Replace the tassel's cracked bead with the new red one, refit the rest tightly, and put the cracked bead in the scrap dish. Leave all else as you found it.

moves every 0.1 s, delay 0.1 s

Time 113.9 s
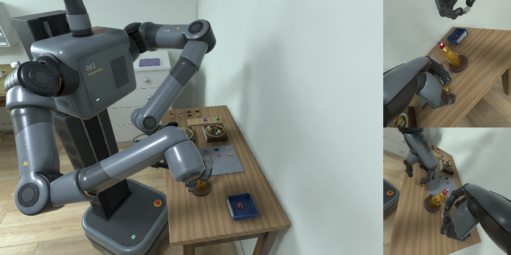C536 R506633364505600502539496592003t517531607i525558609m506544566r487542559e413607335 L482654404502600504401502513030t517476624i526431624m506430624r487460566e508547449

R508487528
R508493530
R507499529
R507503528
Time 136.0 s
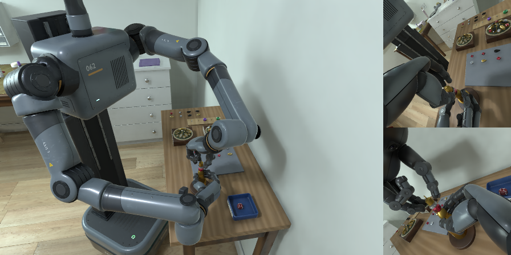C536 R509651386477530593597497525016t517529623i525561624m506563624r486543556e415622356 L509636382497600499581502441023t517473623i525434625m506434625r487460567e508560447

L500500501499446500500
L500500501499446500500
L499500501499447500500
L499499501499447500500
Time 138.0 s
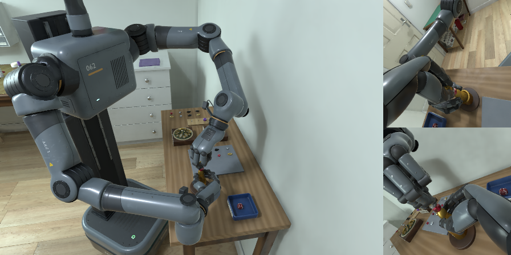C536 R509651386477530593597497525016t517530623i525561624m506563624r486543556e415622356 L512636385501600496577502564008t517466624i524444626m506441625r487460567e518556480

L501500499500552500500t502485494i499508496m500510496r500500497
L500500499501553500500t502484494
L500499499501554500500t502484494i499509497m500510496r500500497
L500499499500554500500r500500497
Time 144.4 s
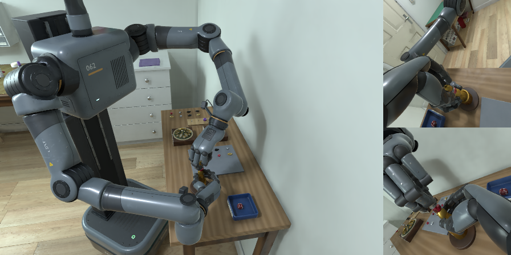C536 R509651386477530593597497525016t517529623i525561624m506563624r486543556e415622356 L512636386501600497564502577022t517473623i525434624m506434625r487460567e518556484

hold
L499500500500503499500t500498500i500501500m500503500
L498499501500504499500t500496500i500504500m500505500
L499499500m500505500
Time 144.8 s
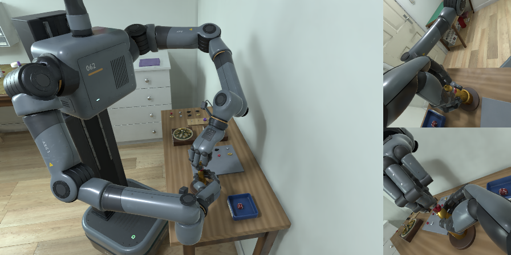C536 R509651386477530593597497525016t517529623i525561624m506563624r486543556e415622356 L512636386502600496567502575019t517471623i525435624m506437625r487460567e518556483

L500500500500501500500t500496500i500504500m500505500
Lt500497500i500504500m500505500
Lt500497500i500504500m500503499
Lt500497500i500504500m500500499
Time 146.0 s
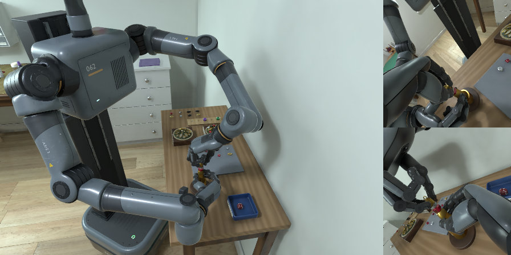C536 R509651386477530593597497525016t517529624i525560625m506563624r486543556e414623356 L510636383497600496595502470005t517464623i524444624m506441624r487460564e512561455

L499500499501553499500
L499500499501553499500r500500497
L499499499500554499500
L499499499500554500500
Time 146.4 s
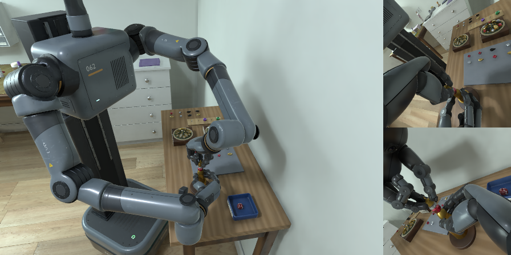C536 R509651386477530593597497525016t517529624i525560624m506563624r486543556e414623356 L507636382496600499544501410005t517464623i524444624m506442624r487460560e504558441

L499500499501554499500r500499497
L499500500501554499500e493472494
L499499500500553499500
L500499500500554500500
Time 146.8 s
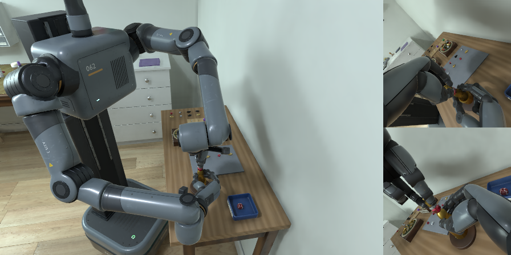C536 R509651386477530593597497525016t517529624i525560625m506563624r486543556e415622356 L504636384497600502466501406005t517464623i524444624m506442624r487459557e501547439

L500500500500554500500r500499499
L499500501500553499500
L499499501500553499500
L499499501500554500500
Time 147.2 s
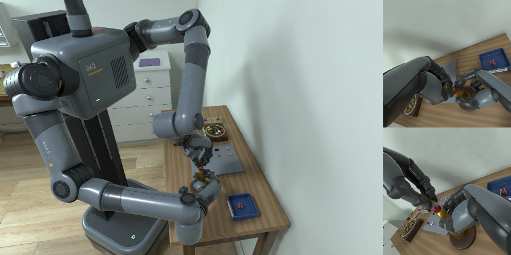C536 R509651386477530593597497525016t517529624i525560625m506563624r486543556e415622356 L505636387500600504409502460005t517464623i524444624m506442624r486458556e503535445

L500499501500554500500
L500499502500553500500e507477530
L500499502500553500500
L499499501500554500500
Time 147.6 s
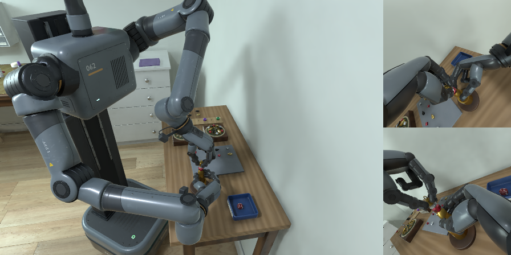C536 R509651386477530593597497525016t517529624i525561625m506563624r486543556e415622356 L507636389503600503408502538005t517464623i524444624m506442624r486458556e506526457

L499499502499550500500
L500499502499531500500
L500499501499511501500
L500499500
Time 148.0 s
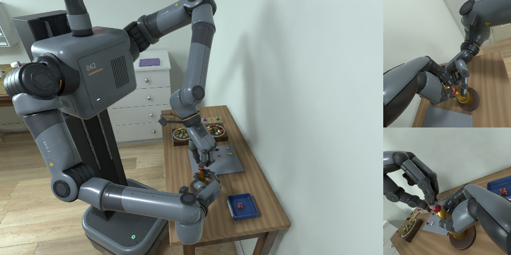C536 R509651386477530593597497525016t517529624i525561625m506563624r486543556e415622356 L508636389504600501436502577005t517464623i524444624m506442624r486458556e508524467

L500499500500500500500
Lt501488496i500505498m500506497
Lt500496499i500502499m500502499
Lt500501500i500499500m500499500
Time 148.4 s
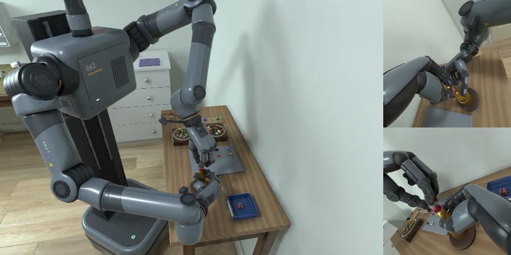C536 R509651386477530593597497525016t517529624i525561625m506563624r486543556e415622356 L508636389504600501436502577006t517464623i524443624m506441624r486458556e508524467

Lt500501500i500499500m500499500
Lt500502500i500498500m500498500
Lt500502500i500498500m500498500
Lt500505500i501494500m500495500r500501502
Lt500506500i501493500m500495500r500501505
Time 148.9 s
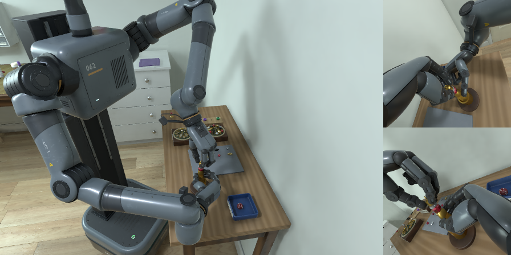C536 R509651386477530593597497525016t517529624i525560625m506563624r486543556e415622356 L509636389504600501436502577013t517468623i525439624m506438624r487458557e508524467

Lt500504500i501493500r500501505
Lt500502500i500497500r500501506
L500500500500497500500r500501505
L500500499500478500500r500501505e496502485
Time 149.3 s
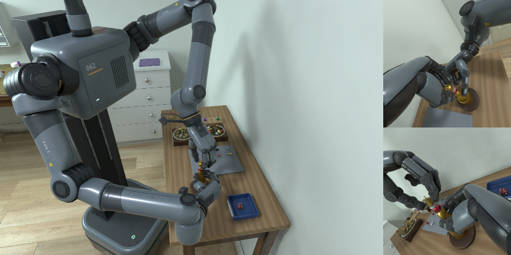C536 R509651386477530593597497525016t517529624i525560625m506563624r486543556e415622356 L509636389504600501434502575022t517472623i525433624m506434624r487460564e508524467

L500501499500457501500
L500500498500448500500
L500500499501446500500
L500500500501446500500
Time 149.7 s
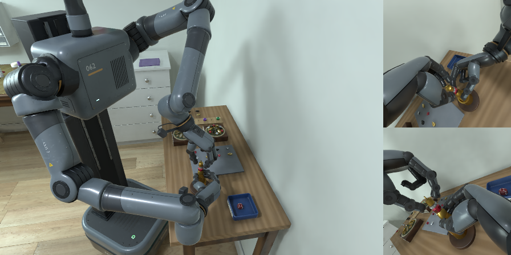C536 R509651386477530593597497525016t517529624i525560625m506563624r486543556e415622356 L506636389502600503401501514022t517472623i525433624m506434624r487460567e506529454

L500500499500446500500t500501500e490520468
L500501499500446500500
L500501499501446500500
L500500500501447500500
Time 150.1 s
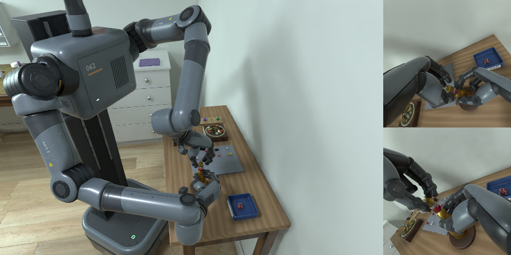C536 R509651386477530593597497525016t517529624i525560625m506563624r486543556e415622356 L504636386499600504423501437023t517473623i525433624m506434624r487460567e502539442

L500500500500447500500
L501500500500447500500
L501501500500448500500
L501501501500448500500
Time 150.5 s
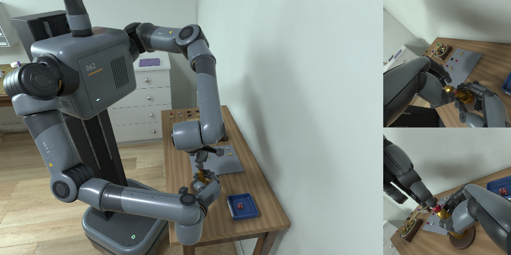C536 R509651386477530593597497525016t517529624i525560625m506563624r486543556e415622356 L505636383497600502493502400023t517473623i525433624m506434624r487460567e501551438

L501501501500447500500
L501500501500447500500
L501500501500447500500
L501500501499447500500
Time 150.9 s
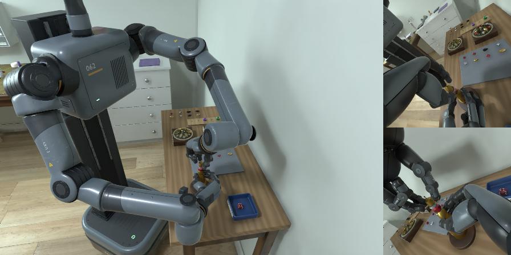C536 R509651386477530593597497525016t517529624i525560625m506563624r486543556e415622356 L508636382496600500567502426023t517473623i525433624m506434624r487460567e505560444

L501500501499447500500e521504536
L500500502499447500500
L499500501499447500500
L499500501499446500500
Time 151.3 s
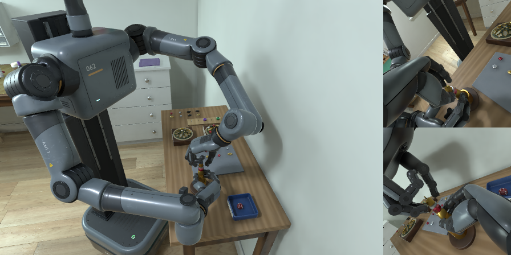C536 R509651386477530593597497525016t517529624i525560625m506563624r486543556e415622356 L511636383499600497600501498023t517473623i525433624m506434624r487460567e514561462

L499500500499446500500
L499500501499447500500
L499499500499451500500
L499499500498470500500e501488525
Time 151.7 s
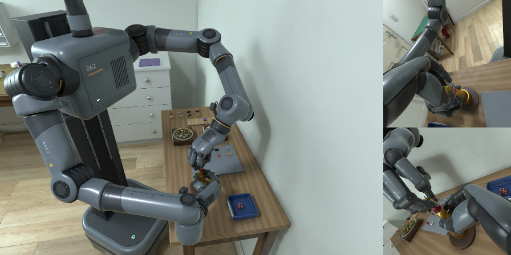C536 R509651386477530593597497525016t517529624i525560625m506563624r486543556e415622356 L512636386501600498571501570023t517473623i525433624m506434624r487460567e518558482

L499499500498490500500
hold
Rt501532487m500482491
L499500500t500498500i500501500m500502500
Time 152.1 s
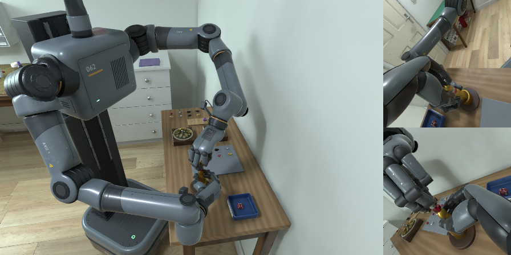C536 R509651386477530593597497525016t517529624i525560625m506563624r486543556e414623355 L512636386501600496565502576023t517473623i525433624m506434624r487460567e518556484

L499500500500502500500t500496500i500503500m500505500
L499500499500503500500
L500500499500503500500t500497500i500503500m500505500
Lt500497500i500503500m500505500
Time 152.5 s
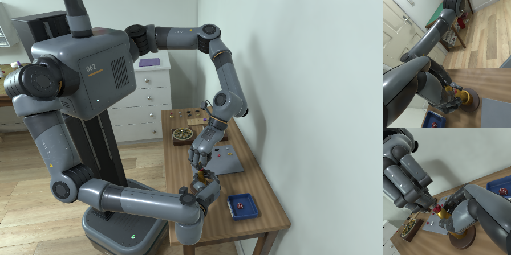C536 R509651386477530593597497525016t516529624i525560625m506563624r486543556e414623355 L511636385501600496567502574015t517469623i525436624m506439624r487460567e518557483

Lt500497500i500503500m500505500
Lt500497500i500503500m500505500
Lt500497501i500503501m500500499
L500501500500503500500t500502500i500503500m500499499
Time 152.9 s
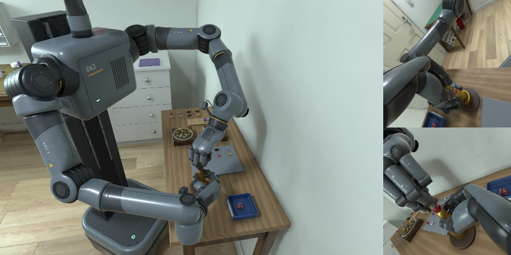C536 R509651386477530593597497525016t516529624i525560625m506563624r486543556e414623355 L512636386501600496567502574010t517467624i525440624m506442625r487460567e518557483

L500501500500522500500i500504500
L501500499500543499500i499506500
L501500498500552500500t500495499i500502499m500501499
L500500499501553500500t501487497i500504498m500504498r500500498
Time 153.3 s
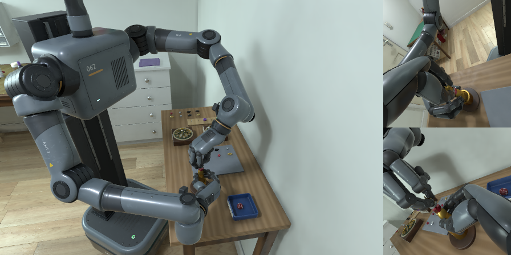C536 R509651386477530593597497525016t516529624i525560625m506563624r486543556e414623355 L511636384499600496596502529010t517468623i524443625m506441624r487460567e517561471

L500500499501553500500t501481494i500507496m500507497r500500497
L500500499500553499500t502482494i499508497m500508497
L500500499500553499500r500500497
L500499499501553499500r500500497
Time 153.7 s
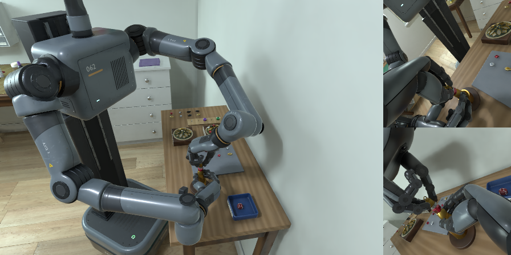C536 R509651386477530593597497525016t516529624i525560625m506563624r486543556e414623355 L509637382496600497588502452005t518464623i524444624m506442624r487460564e510562450

L499499499501554499500t501485495e480487465
L499499499501554499500r500500497
L499499499500554499500
L500499499500554499500
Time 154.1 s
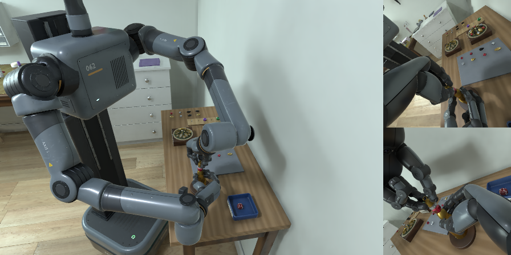C536 R509651386477530593597497525016t516529624i525560625m506563624r486543556e414622356 L506636382496600500525501403005t518464623i524444624m506442624r487460560e502556439

L500499500500553499500m500508496r500499498
L499499500500553499500
L499499500500554499500
L499499500500554499500t500484495i500506498r500499498
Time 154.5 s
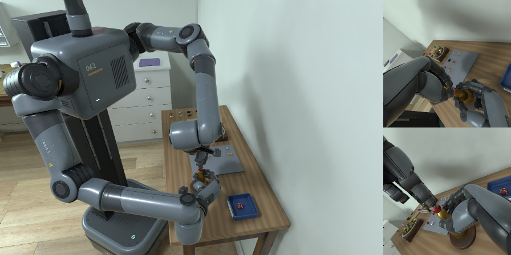C536 R509651386477530593597497525016t516529624i525560625m506563624r486543556e414622356 L504636385498600503448501415005t518464623i524444624m506442624r487459558e502545440

L500499500500554500500e502469513
L500499500500553500500
L499499501500553500500
L499499501500554500500
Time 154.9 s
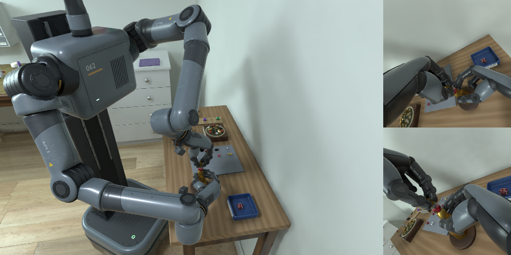C536 R509651386477530593597497525016t516529624i525560625m506563624r486543556e415622356 L505637387501600504402502479004t518464623i524444624m506442624r487458557e503533447

L500499501500554500500
L500499501499554500500
L500499501499554500500e508486536
L499499502499550500500t499484494r500499500
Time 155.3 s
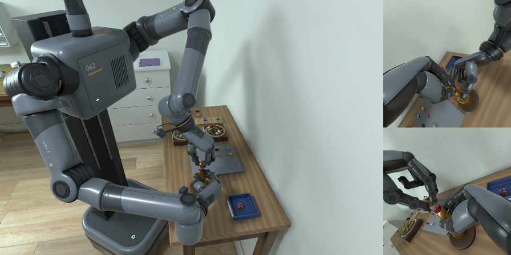C536 R509651386477530593597497525016t516529624i525560625m506563624r486543556e415622356 L508637389504600503418502557004t518464623i524444624m506442624r487458557e507526461

L499499501499531500500
hold
L500499500500502501500
Lt499490496i500503499m500507497
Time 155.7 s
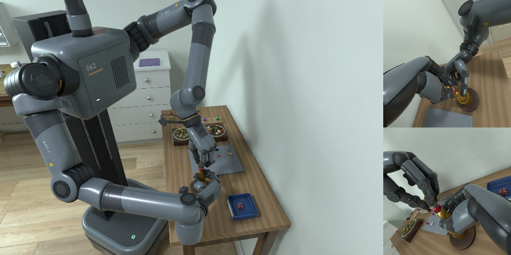C536 R509651386477530593597497525016t516529624i525560625m506563624r486543556e415622356 L508637389504600501436502577004t517464623i524444624m506442624r486457557e508524466

hold
Lt499492497m500506498
Lt500497499i500501499m500502499
Lt501500500i500499500m500499500
Lt500501500i500499500m500499500
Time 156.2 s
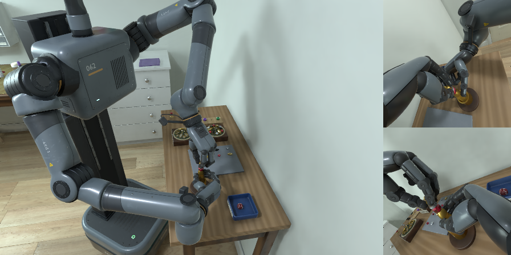C536 R509651386477530593597497525016t516529624i525560625m506563624r486543556e415622356 L508637389504600501436502577006t517465623i524443624m506441624r486457557e508524467

Lt500501500i500498500m500498500
Lt500502500i500498500m500498500
Lt500506500i501493500m500494500r500501502
Lt500506500i501492500m500494500r500501505
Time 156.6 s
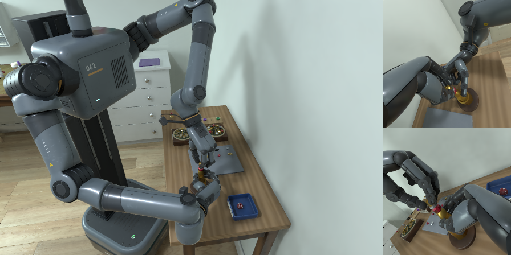C536 R509651386477530593597497525016t516529624i525560625m506563624r486543556e415622356 L508636389504600501436502577013t517468623i525440624m506438624r486457557e508524467

Lm500496500r500503506
Lt499502500i500497500r500502506
L500500500500496500500r500501505
L500500499500477500500r500500504
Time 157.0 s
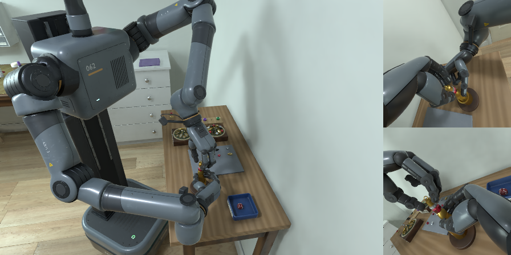C536 R509651386477530593597497525016t516529624i525560625m506563624r486543556e415622356 L508636389504600501434502575022t517472623i525433624m506434624r487460564e508524466

L500501499500458500500
L500500499500448500500e492511465
L500500498500446500500
L500500499500446499500
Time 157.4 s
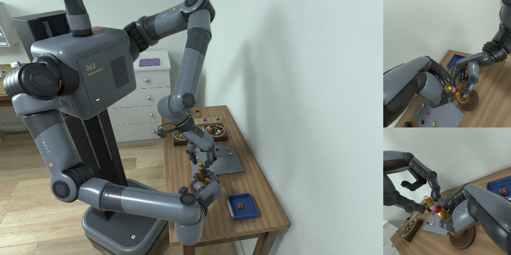C536 R509651386477530593597497525016t516529624i525560625m506563624r486543556e415622356 L506636388502600503401501514023t517473623i525433624m506434624r487460566e506529454

L500500500501446500500
Rt503532487i499485494m500482492 L501500499501446500500
L501501500501446500500
L500501500500447500500
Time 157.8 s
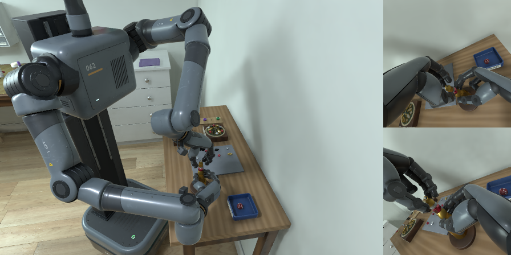C536 R509651386477530593597497525016t516529624i525560625m506563624r486543556e415622356 L504636386499600504423502437023t517473623i525433624m506434624r487460566e503540442

L500500500500447500500
L501500500500447500500
L501501500500447500500
L501501501500448500500
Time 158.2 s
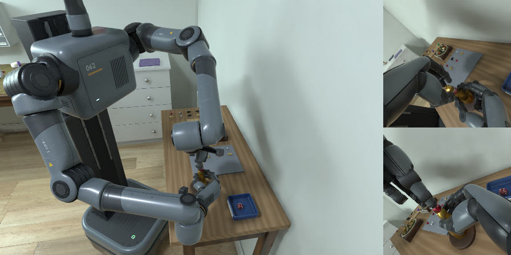C536 R509651386477530593597497525016t516529624i525560625m506563624r486543556e415622356 L505636383497600502493502400023t517473623i525433624m506434624r487460566e502552439

L501500501500448500500
L501500501500447500500
L501501501499447500500e514511521
L501501501499447500500
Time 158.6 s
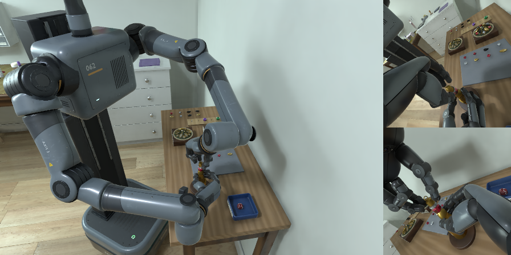C536 R509651386477530593597497525016t516529624i525560625m506563624r486543556e415622356 L507636382496600499568502426023t517473623i525433624m506434624r487460566e506560444

L501500501500447500500
L500500501500447500500
L500500501499447500500
L500500501499447500500
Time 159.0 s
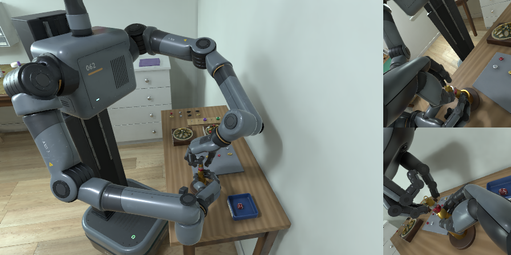C536 R509651386477530593597497525016t516529624i525560625m506563624r486543556e415622356 L510637383499600498600501499023t517473623i525433624m506434624r487460566e514562461

L499499501499447500500
L499499500499447500500
L499499500498451500500
L498500500498469500500
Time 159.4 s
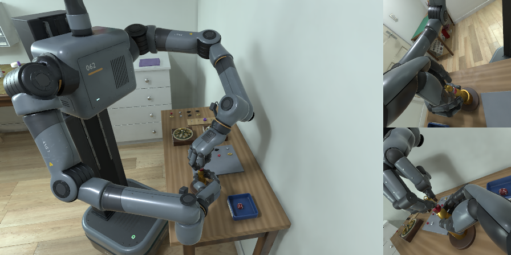C536 R509651386477530593597497525016t516529624i525560625m506563624r486543556e415622356 L512636385501600497571501570023t517473623i525433624m506434624r487460566e518559482

hold
hold
hold
L501500500500502500500t500498500i500501500m500502500
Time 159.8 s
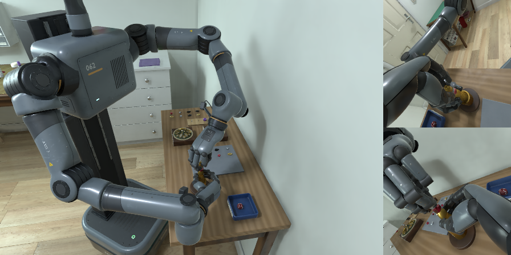C536 R509651386477530593597497525016t517529624i525560625m506563624r486543556e415622356 L511636385501600496565502576023t517473623i525433624m506434624r487460566e518558484

L501500501500504500500t500496500i500503500m500504500
L500500500t500496500i500503500m500504500
Lt500496500i500504500m500504500
Lt500496500i500504500m500504500
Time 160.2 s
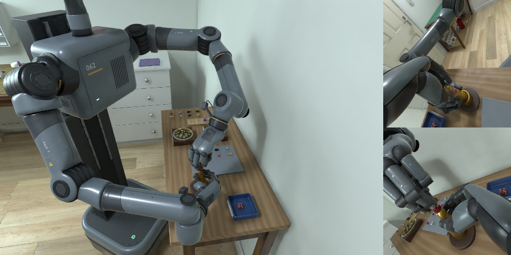C536 R509651386477530593597497525016t517529624i525560625m506563624r486543556e415622356 L512636385501600496567502574015t517469623i525436624m506438624r487460566e518558483

Lt500496500m500504500
Lt500496500i500504500m500505500
L500500500500504499500t500501500i500504500m500505500
L500500500500522499500i500504500m500499500
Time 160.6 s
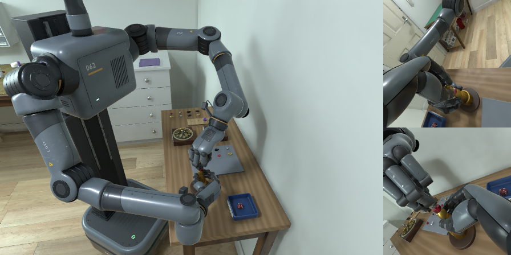C536 R509651386477530593597497525016t516529624i525560625m506563624r486543556e415622356 L512636385501600496569502572009t517466624i525441624m506442625r487460566e518558483

L501500500500542500500t500498499i500499500m500501499
L501501499500552501500t501490497i500502499m500503498r500500499
L500500498501553500500t501484496i500506498m500508497r500500497
L500500499501553499500t502481494i499509497m500509496
